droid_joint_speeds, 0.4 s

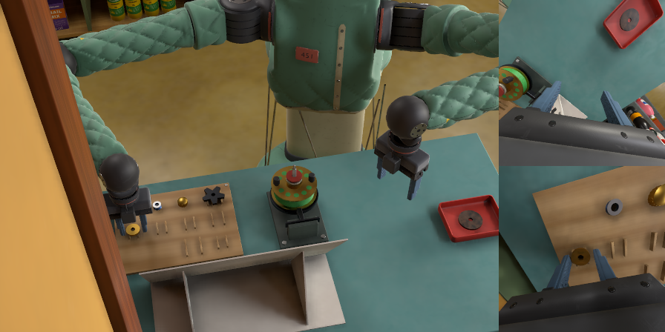R joints 94 62 -87 103 -87 96 -158, 762 -404 28, 0 0 -100, -32 95 0, 43. L joints 127 48 -108 110 116 -91 20, 689 211 203, 0 0 -100, 61 79 0, 75. Torso joints 454. Camera 1808 104 1514, -65 -13 -75, -16 99 -4

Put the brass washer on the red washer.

[0.00, 0.00, 0.00, 0.00, 0.00, 0.00, 0.00, 0.70, 0.00, 0.00, 0.00, 0.00, 0.00, 0.00, 0.00, 0.31, 0.000]
